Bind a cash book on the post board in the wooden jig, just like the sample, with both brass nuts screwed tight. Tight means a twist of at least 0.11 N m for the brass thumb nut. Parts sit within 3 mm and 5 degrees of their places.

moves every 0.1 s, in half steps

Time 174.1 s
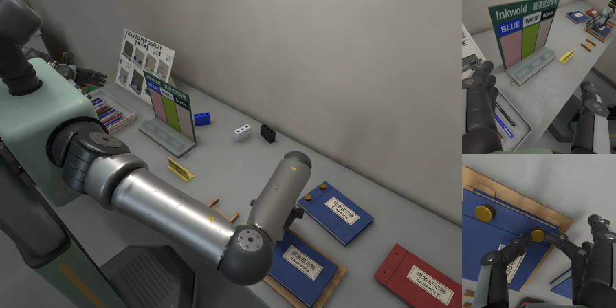C545 R533710373500600500522500598017t500480644i523579645m500515645r477577645e502622310 L359659507585552490496487401126t500576645i523426647m500426647r477426647e267642450

R494476500
R494450500503500500500t500500499m500501499e498466487
R494420500522500493500t500497500i500508496m500505500r500508496
R492402501543500487500t500492501i500514492m500510501r500516492
R486406498558500482500t500488501i500514492m500513502r500519489
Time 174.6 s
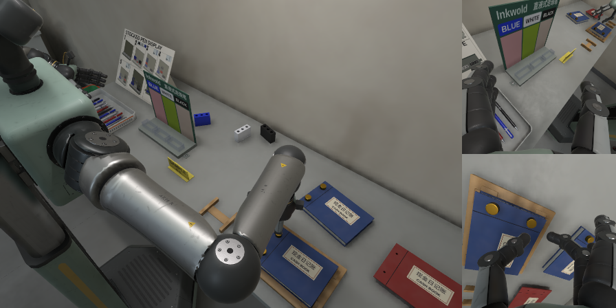C545 R531692374507597521521478595028t500476644i523588640m500521645r477588640e495610298 L359659507585551490496487401126t500576645i523426647m500426647r477426647e267642450

R484414500567500479500t500486501i500512492m500514501r500515491e375408388
R485416502571500477500t500486501i500509493m500514501r500510492e364424404
R486412507578500475500t500486500m500513500r500506495e359448418
R486414507578500475500t500487500i500504497m500512500r500504497e376476441
R490424505568500477500t500487500i500504496m500512500e408502462
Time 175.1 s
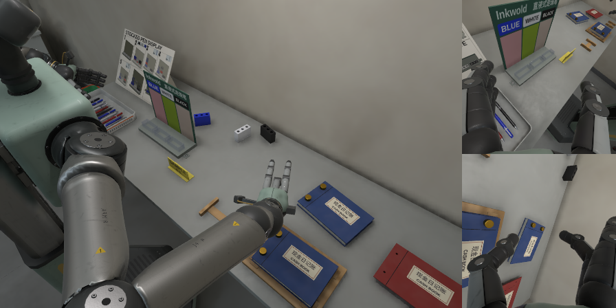C545 R528670377525561575510421561066t500457645i523599633m500541646r477602630e461594275 L358659507585551490496487401126t500576645i523426647m500426647r477426647e267642451

R494444500550500483500t500487500m500512500r500501499
R500470500528500490500t500489500i500503497m500510500
R500492500511500496500t500493500
hold
Ri500501499
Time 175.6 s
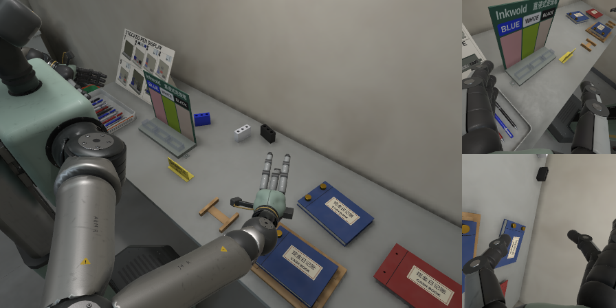C545 R527664377528545585505411546089t500446645i523602630m500552647r477602629e453596272 L359659507585551490496487401126t500576645i523426647m500426647r477426647e267642451

Rm500501500
hold
hold
hold
hold
